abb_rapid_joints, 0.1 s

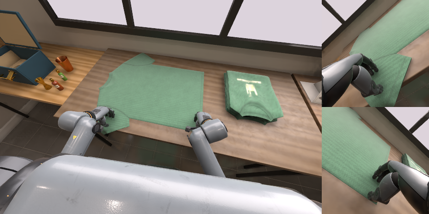R joints -22 14 -33 129 -20 -71 35, 401 -152 19, 0 0 -100, 100 -7 0, 39, tips 17 19 124, 26 75 125, 6 74 125, -15 75 121. L joints -36 25 1 135 22 -60 3, 362 338 17, 0 0 -100, -100 7 0, 39, tips 17 -19 124, 26 -75 125, 6 -75 125, -15 -75 121. Torso joints 675. Base. Head 8 58. Camera 118 9 615, 53 7 -85, 14 -99 0
T_ROB_R: MoveAbsJ [-22.4,14.3,-33.1,128.8,-19.9,-71.5,34.6], vmax, fine, tool0;
T_ROB_R: g_MoveTo 39.2;
T_ROB_R: Set_thumb [16.7,18.9,123.6];
T_ROB_R: Set_index [26.1,74.9,124.7];
T_ROB_R: Set_middle [5.6,74.5,124.6];
T_ROB_R: Set_ring [-15.1,75.1,121.2];
T_ROB_L: MoveAbsJ [-36.5,24.8,0.9,135.3,22.0,-59.7,3.4], vmax, fine, tool0;
T_ROB_L: g_MoveTo 39.4;
T_ROB_L: Set_thumb [16.7,-18.7,123.6];
T_ROB_L: Set_index [26.1,-74.6,124.6];
T_ROB_L: Set_middle [5.6,-74.5,124.5];
T_ROB_L: Set_ring [-15.1,-75.1,121.1];
Set_torso [674.6];
Set_base [0.0,0.0,0.0];
Set_head [7.9,57.9];

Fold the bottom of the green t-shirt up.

T_ROB_R: MoveAbsJ [-22.5,14.3,-33.1,128.4,-20.0,-71.0,34.7], vmax, fine, tool0;
T_ROB_R: Set_thumb [16.2,19.0,123.7];
T_ROB_R: Set_index [26.0,74.5,124.8];
T_ROB_R: Set_middle [5.6,74.6,124.6];
T_ROB_R: Set_ring [-15.5,74.9,121.2];
T_ROB_L: MoveAbsJ [-36.4,24.7,0.7,134.9,21.9,-59.5,3.4], vmax, fine, tool0;
T_ROB_L: g_MoveTo 40.1;
T_ROB_L: Set_thumb [16.7,-18.1,123.8];
T_ROB_L: Set_index [26.0,-74.5,124.8];
T_ROB_L: Set_middle [5.6,-74.6,124.6];
T_ROB_L: Set_ring [-15.4,-75.1,121.1];
Set_head [7.7,57.9];
